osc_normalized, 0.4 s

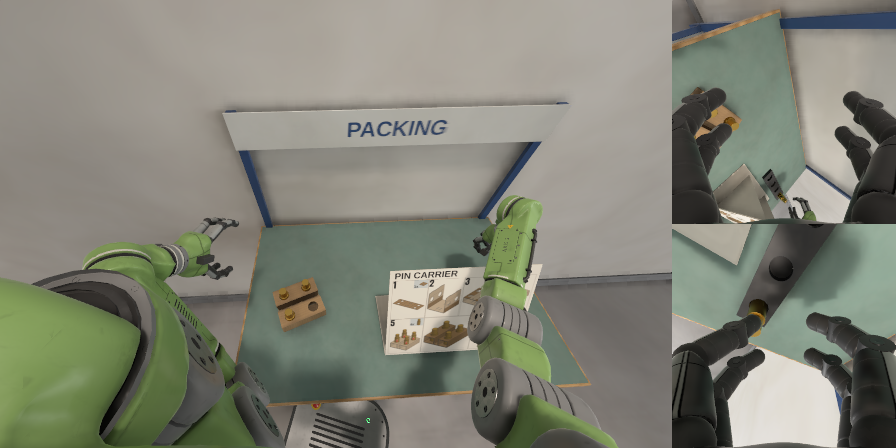R 666 -386 149, 20 -22 -95, 64 77 -4, 39, tips 18 -27 147, 18 28 147, -18 27 147, -18 -27 147. L 372 379 332, 71 0 -71, 71 0 71, 103, tips 19 60 147, 18 -59 147, -18 -59 146, -18 59 146. Base. Head 14 50. Camera 108 19 835, 62 16 -77, 24 -97 0

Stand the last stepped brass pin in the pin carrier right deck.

[0.096, -0.456, -0.102, 0.002, -0.075, -0.252, 0.38, 0.000, 0.000, 0.000, 0.000, 0.000, 0.000, 0.000, 0.000, 0.000, 0.000, 0.000, 0.000, 0.000, -0.002, 0.001, 0.000, 0.000, 0.000, -0.63, 0.000, 0.000, 0.000, 0.000, 0.000, 0.000, 0.000, 0.000, 0.000, 0.000, 0.000, 0.000, 0.000, 0.000, 0.000, 0.000, 0.000]
